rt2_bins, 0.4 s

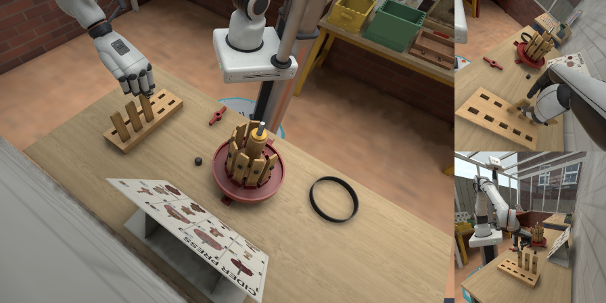R 496 298 190, 0 0 -100, -68 74 0, 11, tips 22 43 176, 22 90 178, 9 62 105, -14 57 94, -30 55 84. Base. Camera 383 941 783, -18 -51 -84, -98 20 8

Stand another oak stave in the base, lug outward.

0 128 128 115 128 128 128 246 128 131 128 129 124 128 128 128 128 128 128 128 128 128 128 128 128 128
